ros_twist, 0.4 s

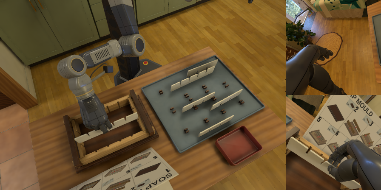R 330 -647 136, 11 -5 -99, 85 -51 12, 0, tips 16 41 123, 24 55 124, 6 55 124, -10 42 56, -22 42 51. L 493 113 266, 0 0 -100, -100 0 0, 96, tips 15 12 123, 21 -106 124, 4 -106 125, -13 -107 122, -28 -104 102. Base. Camera 603 -761 759, -32 40 -86, 83 55 -5

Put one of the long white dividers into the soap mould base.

right_twist: {linear: {x: 0.000, y: -0.003, z: -0.019}, angular: {x: 0.01, y: -0.02, z: 0.02}}
right_gripper: {position: 0.000}
right_thumb: {thumb_x: 0.001, thumb_y: 0.006, thumb_z: -0.001}
right_index: {index_x: 0.000, index_y: 0.000, index_z: 0.000}
right_middle: {middle_x: 0.000, middle_y: 0.000, middle_z: 0.000}
right_ring: {ring_x: 0.001, ring_y: 0.004, ring_z: -0.002}
right_little: {little_x: 0.000, little_y: 0.000, little_z: 0.000}
left_twist: {linear: {x: 0.000, y: 0.000, z: 0.000}, angular: {x: 0.00, y: 0.00, z: 0.00}}
left_gripper: {position: 0.096}
left_thumb: {thumb_x: 0.000, thumb_y: 0.000, thumb_z: 0.000}
left_index: {index_x: 0.000, index_y: 0.000, index_z: 0.000}
left_middle: {middle_x: 0.000, middle_y: 0.000, middle_z: 0.000}
left_ring: {ring_x: 0.000, ring_y: 0.000, ring_z: 0.000}
left_little: {little_x: 0.000, little_y: 0.000, little_z: 0.000}
cmd_vel: {linear: {x: 0.000, y: 0.000}, angular: {z: 0.000}}
